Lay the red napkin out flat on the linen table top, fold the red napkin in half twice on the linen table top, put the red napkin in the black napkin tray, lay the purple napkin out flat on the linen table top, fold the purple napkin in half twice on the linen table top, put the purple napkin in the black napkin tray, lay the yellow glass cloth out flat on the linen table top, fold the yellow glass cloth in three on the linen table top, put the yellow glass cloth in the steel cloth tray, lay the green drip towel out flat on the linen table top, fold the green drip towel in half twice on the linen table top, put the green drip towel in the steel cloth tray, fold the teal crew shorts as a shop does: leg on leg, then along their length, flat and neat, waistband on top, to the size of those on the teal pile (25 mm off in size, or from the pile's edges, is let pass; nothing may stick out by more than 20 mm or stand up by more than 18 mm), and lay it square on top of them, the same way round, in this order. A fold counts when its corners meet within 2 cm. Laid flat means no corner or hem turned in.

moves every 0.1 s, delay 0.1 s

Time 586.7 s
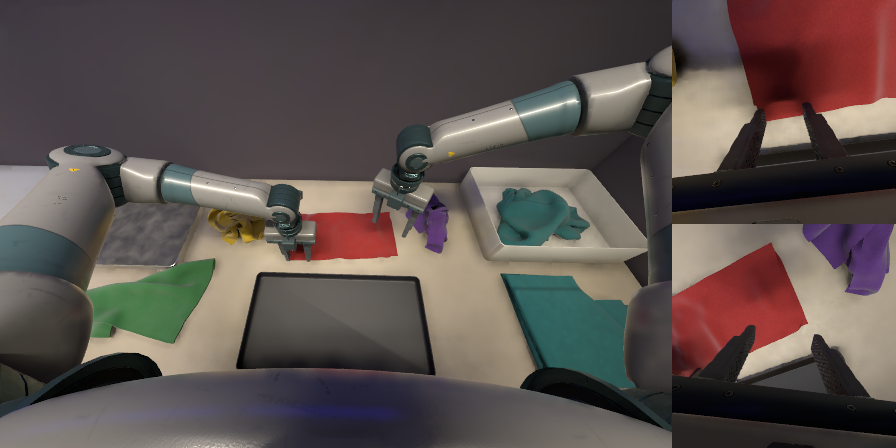C556 R537644348500600500585500447080e611540330 L469673337500600500600500497052e389579330

hold
hold
L501504498499499500490
L502503498499499500490
L503503498500500500494
L504503498500500500490
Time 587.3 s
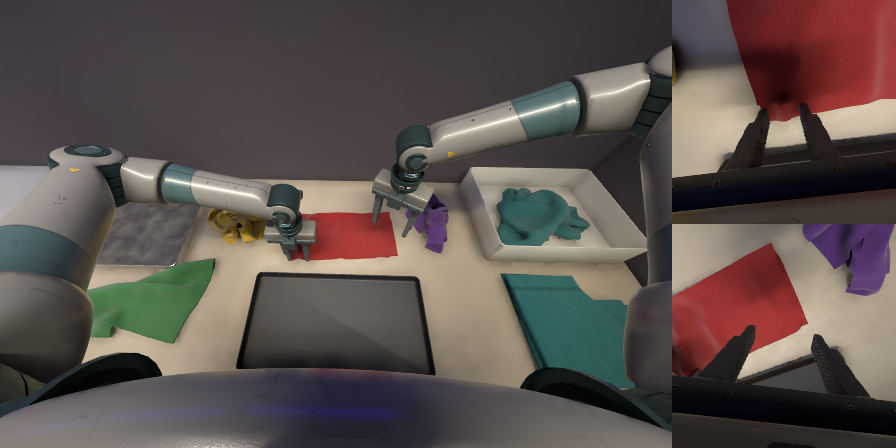C556 R537644348500600500585500447080e611540330 L470673337500600500600500498043e389579330

L504503498
L505503498499500500490
L505503498499500500490
L505503498499500500496
L505503498
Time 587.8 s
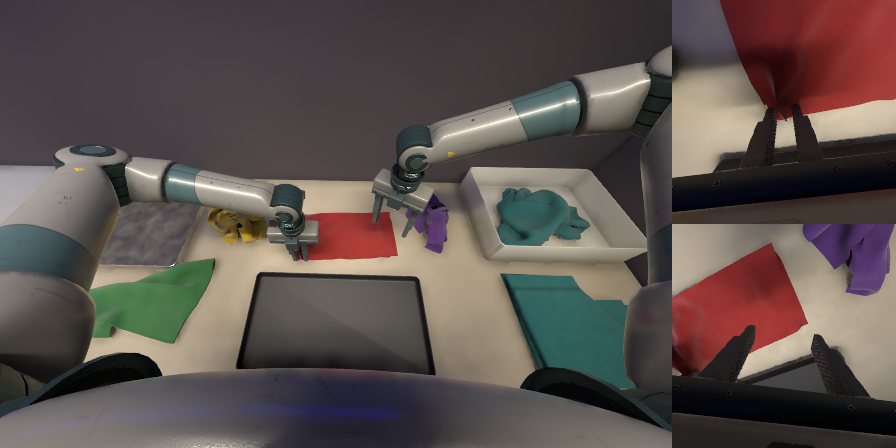C556 R537644348500600500585500447080e611540330 L471673337500600500600500498023e391580331

L505503498500500500492
L505503498
L505503497500500500494
L505503497499500500494
L505504498
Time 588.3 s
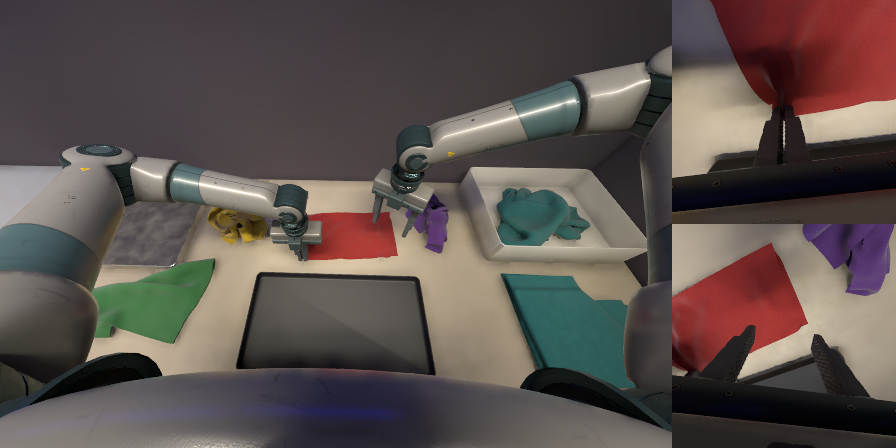C556 R537644348500600500585500447080e611540330 L473673337500600500600500498004e393580332

L504504498
hold
hold
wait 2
L501501498
L501498499
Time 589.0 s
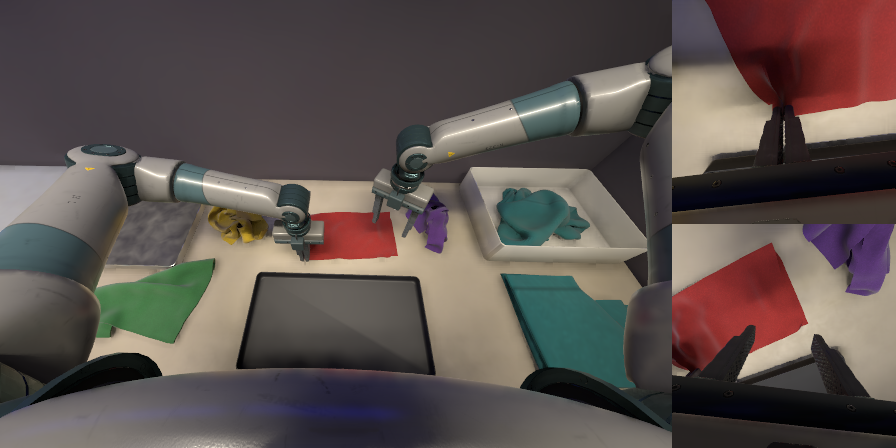C556 R537644348500600500585500447080e611540330 L474673337499600500600501498004e394581332

L501494499
L501489500
L501485501
L500484501
L500486500
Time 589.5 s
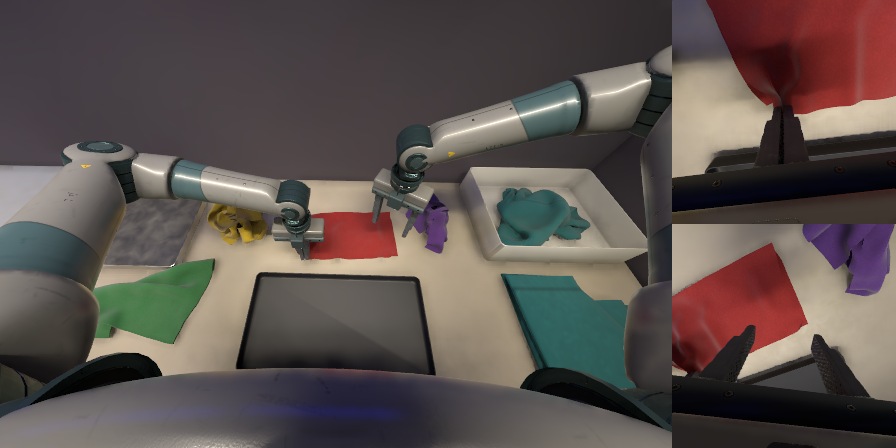C556 R537644347500600500585500447080e611540329 L475669337500600500600500498003e394579332

L500489500
L500493500
hold
hold
hold
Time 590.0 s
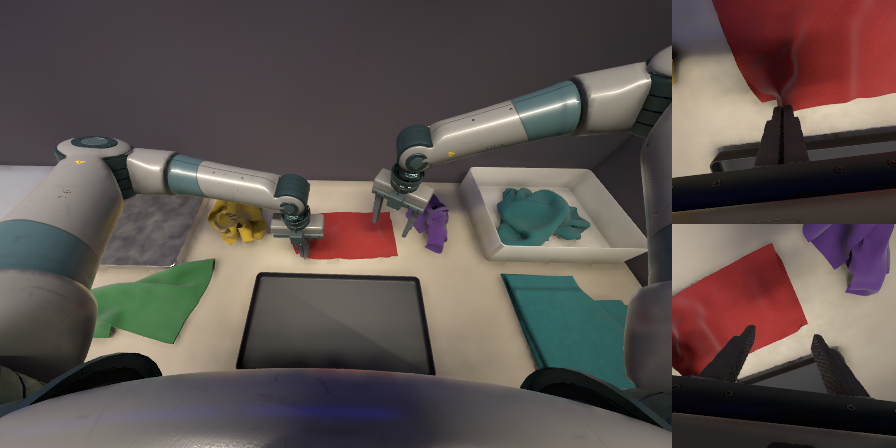C556 R537644347500600500585500447080e611540329 L475666337500600499600500498003e393577333

L499498502
L499496506
L498494511
L498493515
L498494515
L498497513
